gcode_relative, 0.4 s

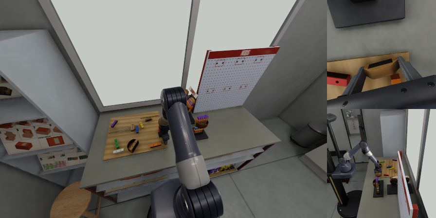R 507 31 28, 0 -1 -100, -99 -17 0, 71. Base. Head -12 43. Camera 23 137 843, 72 -15 -68, -20 -98 0

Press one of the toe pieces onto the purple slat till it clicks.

G91 G1 X-0.7 Y0.9 Z50.2 A0.0 B0.0 C0.0 S59.9
